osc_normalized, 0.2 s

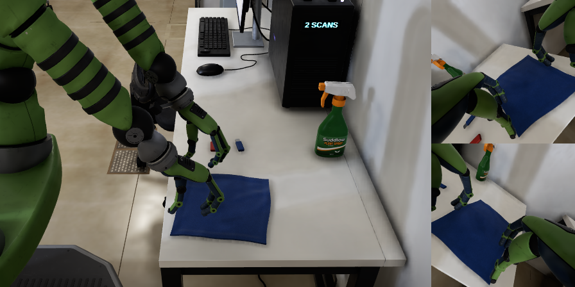R 522 -62 800, -5 -1 -100, 100 5 -5, 55, tips 15 5 146, 23 75 143, 6 76 143. L 542 117 799, -5 1 -100, -96 28 5, 53, tips 15 -7 146, 23 -74 144, 6 -75 143. Camera 573 -765 1493, 1 81 -59, 100 -1 0

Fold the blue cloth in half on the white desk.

[-0.003, 0.006, -0.021, 0.000, 0.000, 0.000, 0.05, 0.000, 0.000, 0.000, 0.000, 0.000, 0.000, 0.000, 0.000, 0.000, -0.001, -0.008, -0.022, 0.000, 0.000, 0.000, 0.07, 0.000, 0.000, 0.000, 0.000, 0.000, 0.000, 0.000, 0.000, 0.000]
